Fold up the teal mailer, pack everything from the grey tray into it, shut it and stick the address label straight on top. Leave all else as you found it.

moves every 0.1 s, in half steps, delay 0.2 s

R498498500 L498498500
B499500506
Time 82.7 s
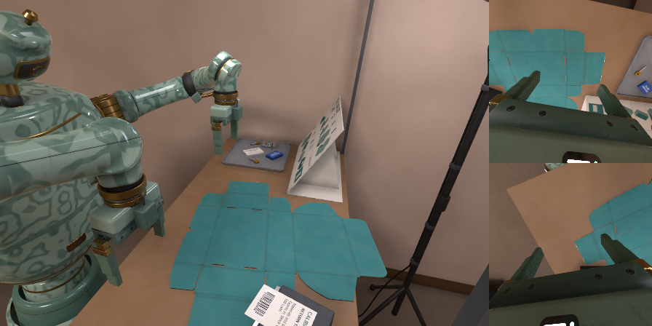C528 R452597341500600500535500594110e403535289 L487586440500600500534500594110e454553501

B497501520
B496503537
B494503550
B493503556
B493503553
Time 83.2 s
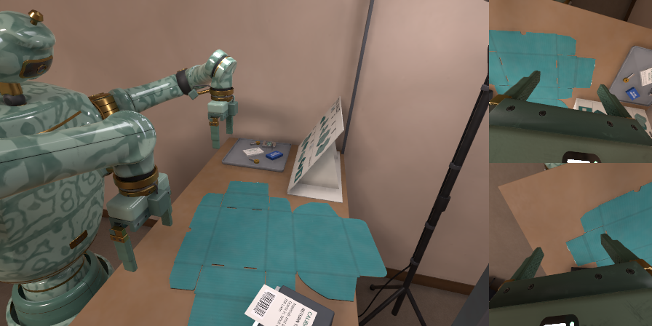C528 R456597351500600500527500596110e410535293 L482586453500600500526500596110e447553508

B494503543
B497502527
L500500498
hold
R500500498
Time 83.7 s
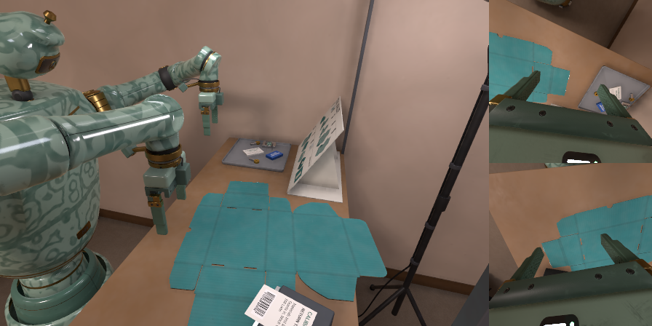C528 R461596371500600499512501599110e425535308 L471586476500600500511500599110e426553526

hold
hold
hold
hold
R498500502
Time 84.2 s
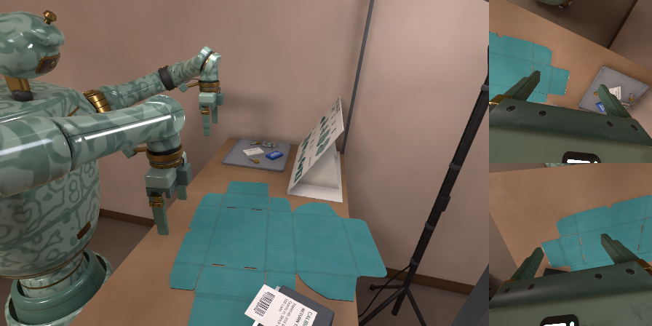C528 R461597371500600500512500599110e426535308 L471586475500600500511500599110e425553526

R495500508504502502500
R492502513509504505500
R488504521513508506500e500506496
R484504530517510508500e500504498
R479504540523514513500e503514494
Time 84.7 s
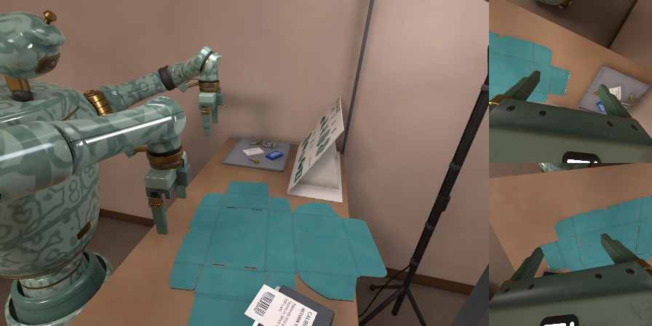C528 R460597373498600504514496599110e426536308 L472586475500600500511500599110e425553526

R477502546528518515500e503520490
R474496553532520520500e503520490
R471492561536524524500e503522490
R472484567539530529500e502526486
R474474572543536533500e502532484
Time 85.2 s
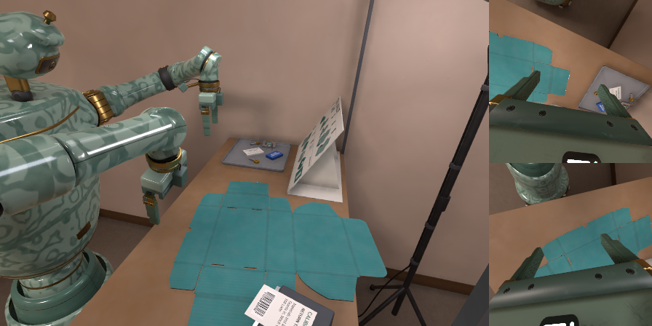C528 R454598385486595530532476592110e426539306 L471586475500600500511500599110e425553526

R478462570544542539500e502536484
R486450571547546548500e500538482
R496440568548550554500e500540484
R509432559549554562500e496542479
R525426547548556570500e496544481
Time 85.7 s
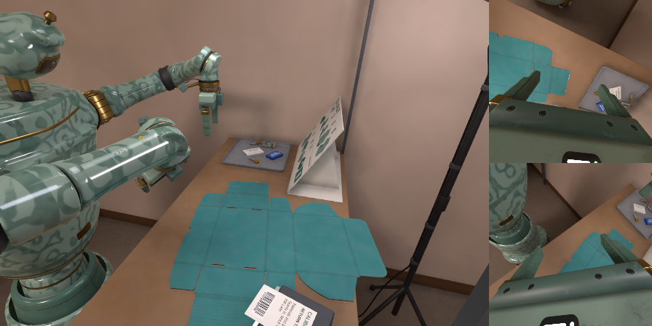C528 R449588405476566571574465558110e427547303 L471586475500600500511500599110e425553526

R542424535548558578500e494550479
R562428519547562586500e492548481
R578438503546562592500e490546481
R590452486546562596500e490544483
R600470473543560601500e491540487
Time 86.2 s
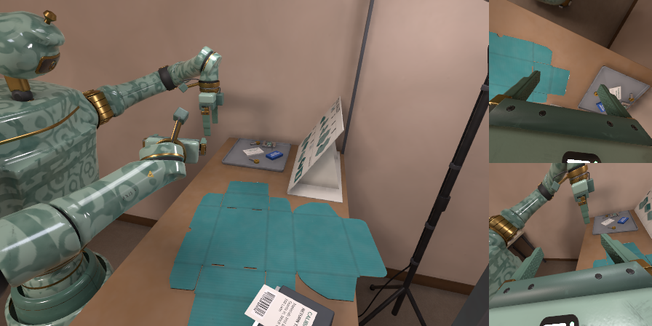C528 R461569415496516599598520501110e426558299 L472586475500600500511500599110e425553526

R601488463543556603500e493534491
R595504458540556605500e496526496
R583518459536554607500e500516500
R566526465535550603500e505506507
R547534473531548598500
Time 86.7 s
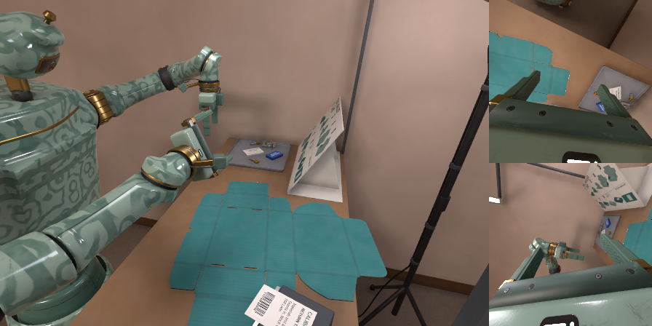C528 R487565406546499589529595486110e424567296 L471586475500600500511500599110e425553526

R527540479525548597500
R506542483522546593500
R485544486516544588500e514476520
R467544486509542582500e514474522
R451542486501542579500e514470522
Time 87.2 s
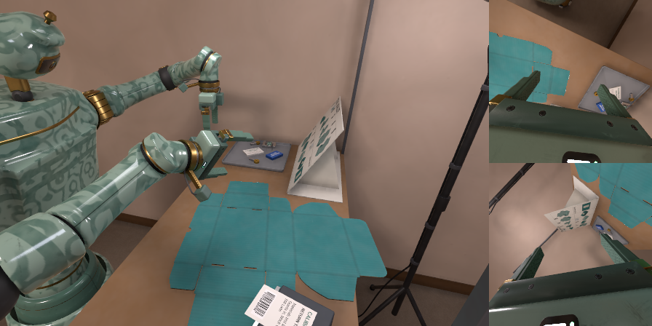C528 R496576400567535565441579518110e427564299 L471586475500600500511500599110e425553526

R442540481496540572500e512468521
R434536474491538565500e510472519
R431530466485536559500e506476515
R434526458482532552500e505482513
R439520453481530546500e503490508
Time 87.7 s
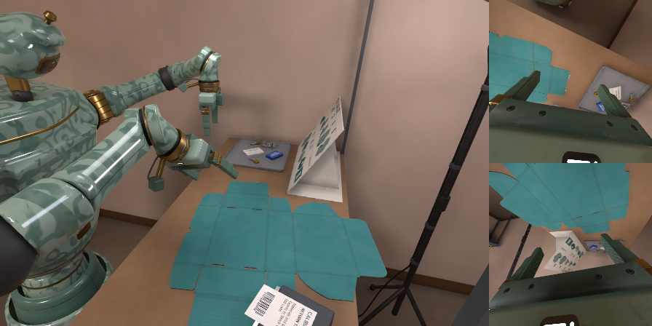C528 R481587394549577541417528548110e430557304 L472586475500600500511500599110e425553526

R446516448479526540500e503496506
R456514447480522534500e502502502
R464512446481518530500e500506498
R468508446483514526500e498508496
R473508451485510523500e497510494
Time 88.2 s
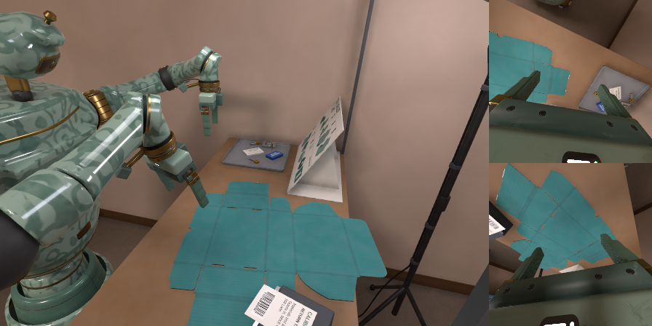C528 R466592380523596517425507566110e430556305 L472586475500600500511500599110e425553526

R481506456488508519500e497512494
R484506460488506517500e497512494
R490504467490504513500e498510496
R491502473493504509500e498508496
R492502479495504508500e498506496
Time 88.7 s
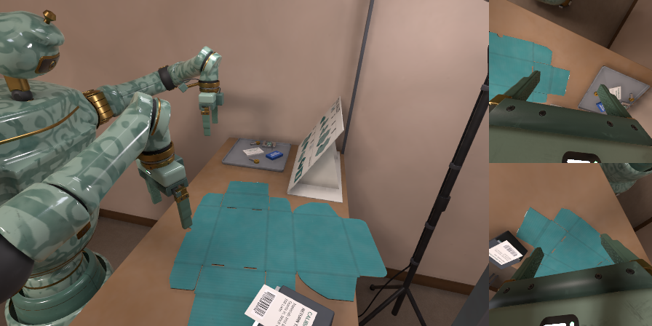C528 R460594368506600504430501571110e429559303 L471586475500600500511500599110e425553526

R495502487497502506500e498502498
R497500494
hold
R498500500498500500500
R500500500
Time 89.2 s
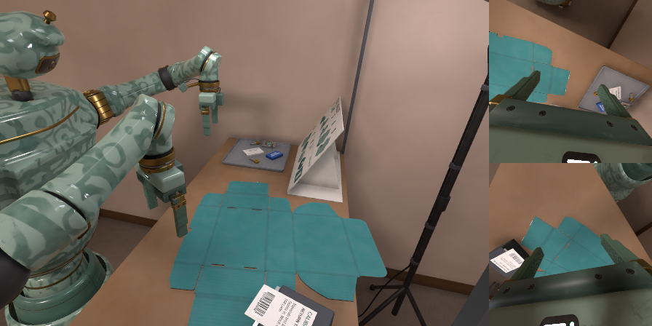C528 R459595364500600501431500573110e429560302 L471586475500600500511500599110e425553526

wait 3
R498498500
hold
R498498500
hold
hold
L507508477500512500491
L516520449500528500474
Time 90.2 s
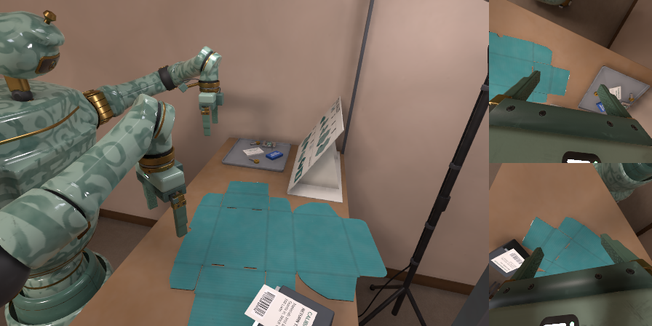C528 R459595364501600500431501573110e429560302 L472586475500600500511500599110e425553526

L530532427500540500500
L542540414500548500484
L541542408500552500500
L537544406498554498484
L533542401498554498500e556548418
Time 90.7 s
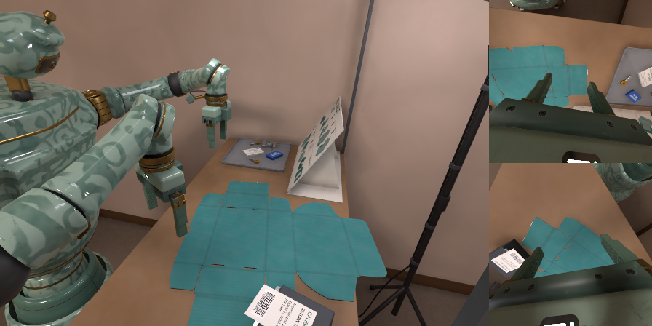C528 R459595364501600500431501573110e429560302 L480595455499600501548500588068e440558512

L532540399498554498483
L535540401500554498500
L537540404500554498484
L537540402498554498500
L535540403498554498487
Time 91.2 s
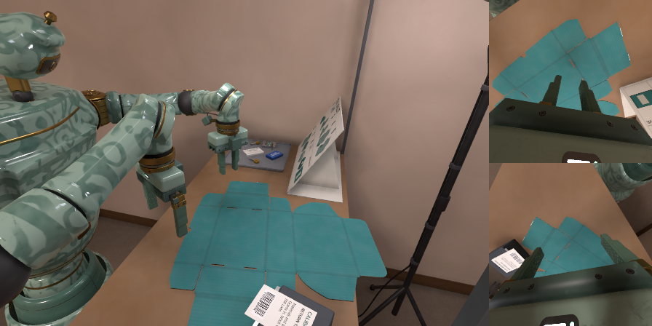C528 R459595364501600500431501573110e429560302 L489606431499600501583500556021e451568492

L530544409498554498500e504550394
L525552418498550496495
R498498502 L521574438500534496500
L518588462500516496500
L512582483
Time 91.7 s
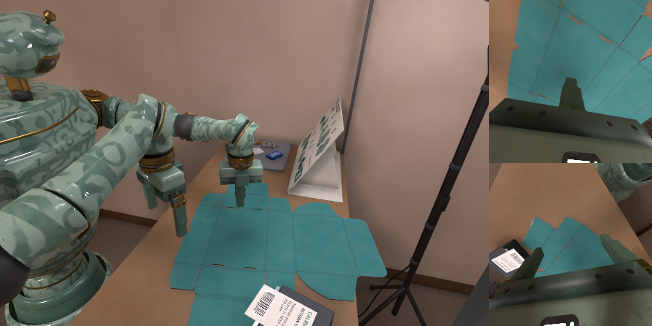C528 R459595364501600500431501573110e429560302 L498619406499600500599501511000e455580463

L504564498
L500534504498500498500
hold
hold
hold
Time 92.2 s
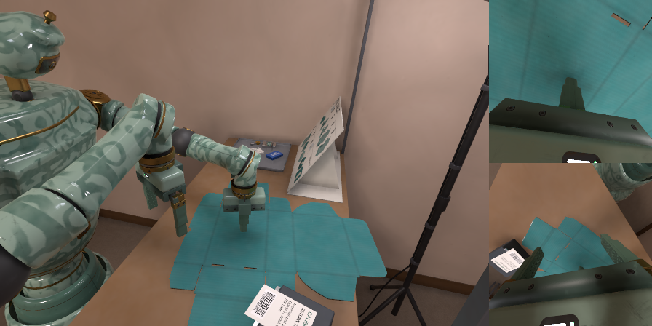C528 R459595364501600500431501573110e429560302 L500636403500600500600500507000e451590456

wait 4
L498498502
hold
hold
L500498500
L500506500
L498518498
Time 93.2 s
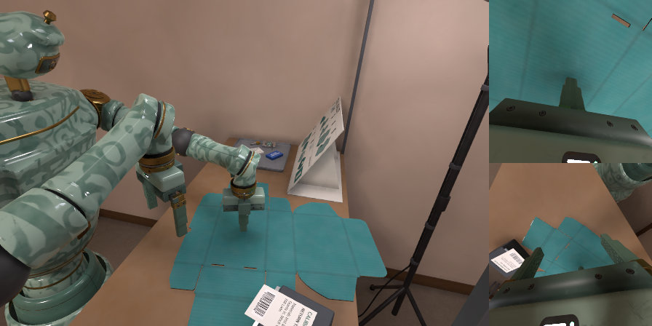C528 R459595364501600500431500573110e429560302 L500636403500600500600500507000e451591456

L498524498
L498518498
L496512500
L492508503
L485508504
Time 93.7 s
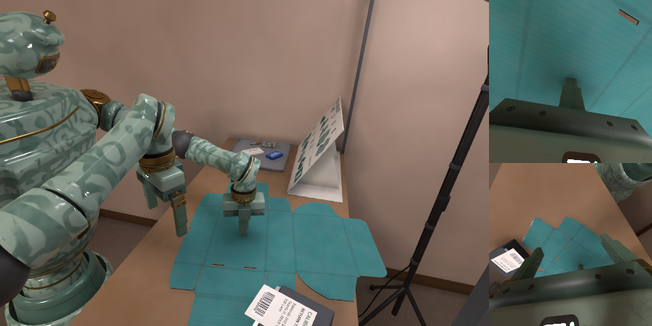C528 R459595364501600500431501573110e429560302 L500640403500600500600500507000e451592455

L479506506
L477506507
L479508508
L479508508
L477508509
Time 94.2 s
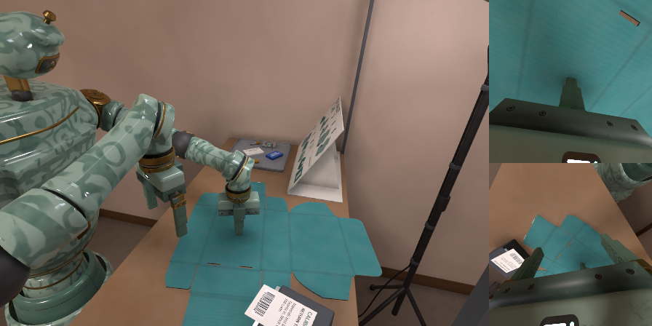C528 R459595364500600500431500573110e429560302 L496640404501600500600499507000e450594459

L477508511
L477508511
L477508509
L477508507
L477510507
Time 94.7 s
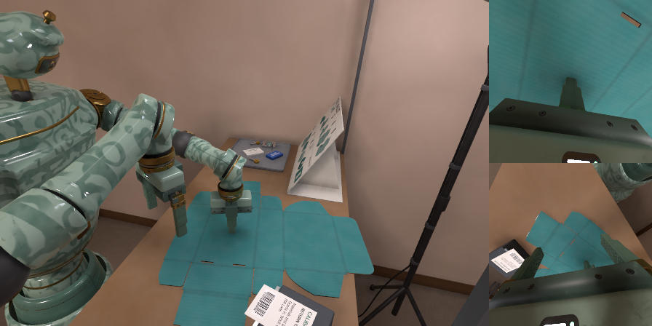C528 R459595364501600500431500573110e429560302 L491640406501600499600499507000e450596465

L477510507
L477510507
L477510507
L477510507
L475510509
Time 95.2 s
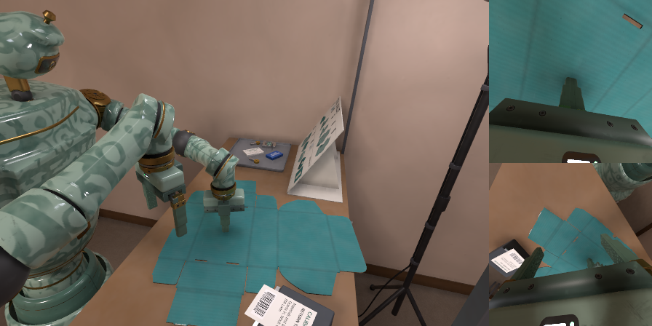C528 R459595364501600500431500573110e429560302 L486640407501600500600499507000e449597468

L475510509
L475510507
L475510507
L477508507e493512509
L481508506
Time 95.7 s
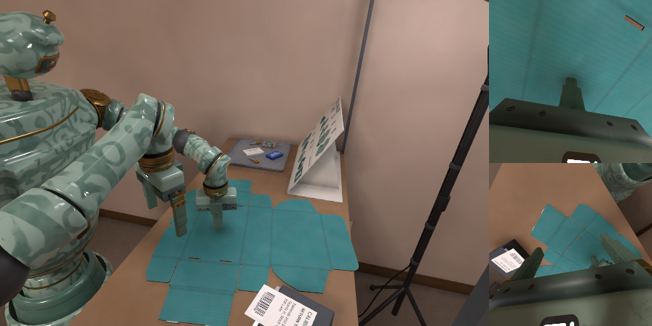C528 R459595364501600500431500573110e429560302 L481640409501600500600499507000e449598472

hold
hold
hold
R493510523500490500500 L509486507500504502521
R488522551500478498500 L527468513502508502540
R486532575498468496500e532534554 L552472522500512500540
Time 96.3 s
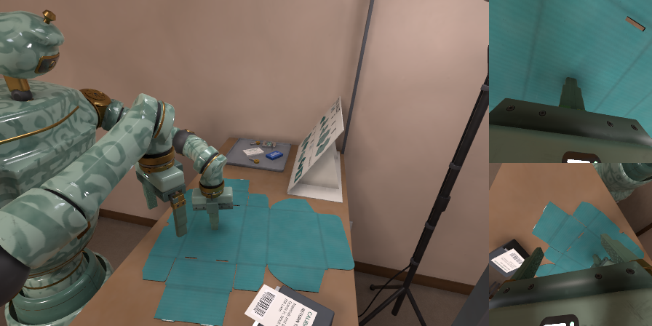C528 R459595364501600500431500573110e429560302 L478640409501600500600499507000e448599474

R480538590498462496496e536542571 L566490524500516500540
R479538594500460498500e534540576 L574502522500518500540
R480536590500458498496e527540578 L568504520500518498533
R480542586500456496500e521550579 L541504513
R483550583500456496500e512560576 L514500504500504498500
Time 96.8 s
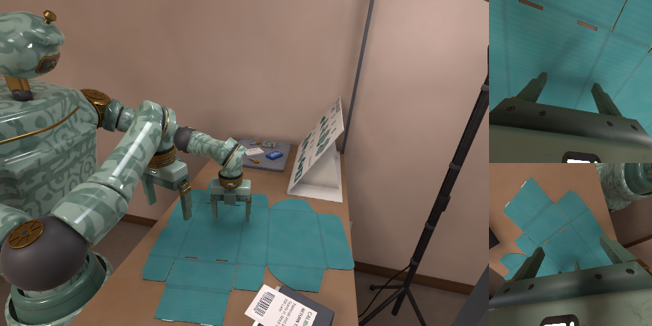C528 R455603384503600499413503549106e437568318 L493636415499600500600501494086e450595471

R487568563500472496500e499574558
R489584541500488498500e488582539 L498498500
R494580519e482576520
R497562506e481560506
R498534500
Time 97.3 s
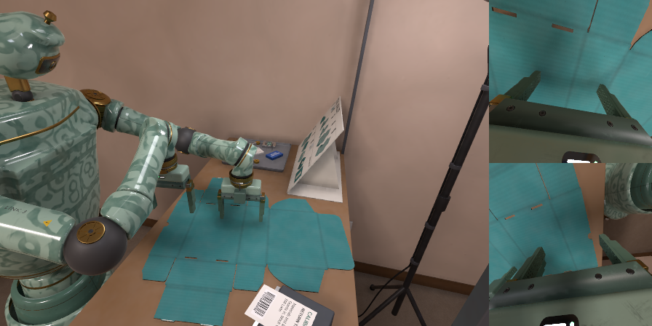C528 R451623404505600500402505520105e438589336 L498636416500600500599500489108e450595469

R498510498
hold
hold
R500534502 L498510500
R500564502500500498500 L498522500
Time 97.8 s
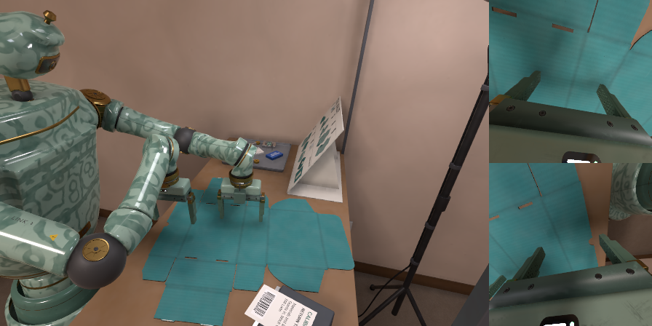C528 R451629404505600500402505520105e436593336 L498636416500600500599500489108e450595469

R500556500e475554503 L500522498
R502534498e481536504 L498518498
R504516500 L496518500
R510504501 L496524500
R512504499 L494524501
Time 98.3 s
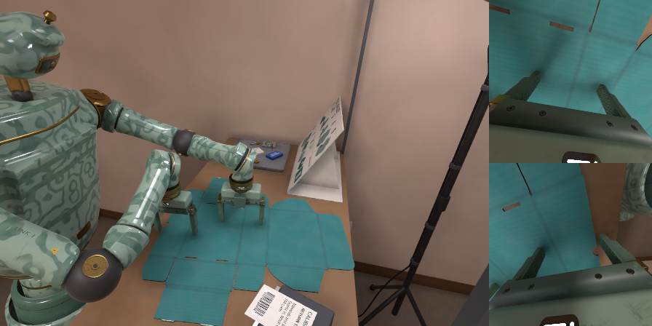C528 R451640404506600500402506520105e432604337 L498640416500600500599500489108e449597468

R514504502500502498500 L490526501
R512502501
R510500501 L492526501
R510496501503502490500
R510490501508502485500
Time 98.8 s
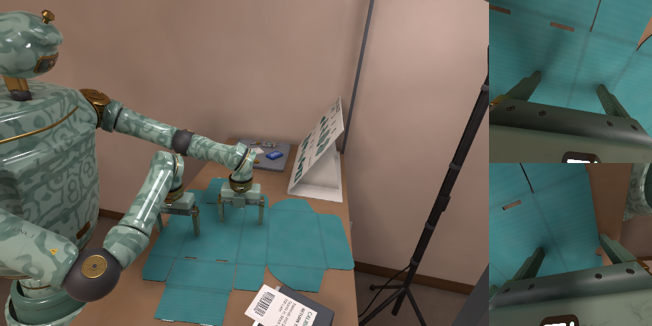C528 R452640404504600500402504519106e432604337 L498640416500600500599500489107e449597468

R510484501516500482500
R510476501520498480500
R512466503513492475500e487518487
R511458507501484472500
R509452509493484469500
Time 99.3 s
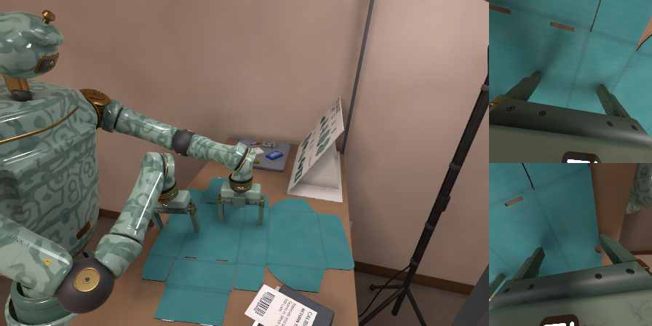C528 R453637405515598511403512519105e428608334 L498640416500600500599500489107e449597468

R511452507489488469496
R518460502485498472500
R523468497483508476495
R529478493486514484500e531432512
R533488490489514493482e526436505
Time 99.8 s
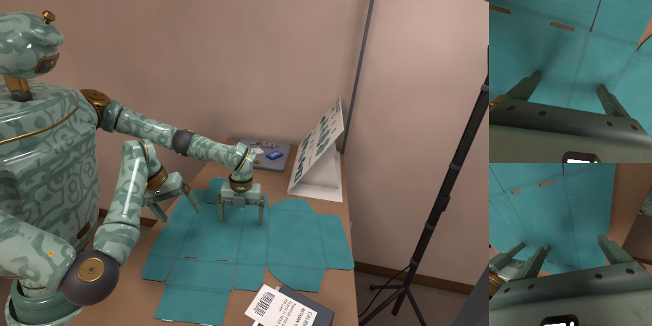C528 R456625406540591507408540507101e433601335 L498640416500600500599500489107e449597468

R533496476492508497500
R528504463498502500479
R531514453
R533524453500500500482
R530530463
